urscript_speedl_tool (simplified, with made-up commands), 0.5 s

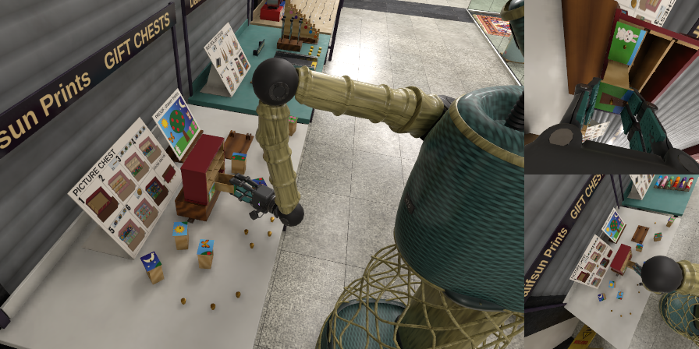R -45 877 931, -82 1 57, 0 -100 1, 45. Base. Camera 987, 3 66 75, 100 -5 0

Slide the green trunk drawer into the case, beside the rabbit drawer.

speedl(in_tool([0.009, 0.000, 0.022, 0.00, 0.00, 0.00]), a=5)
rq_move(173)
set_base([0.000, 0.000, 0.000])
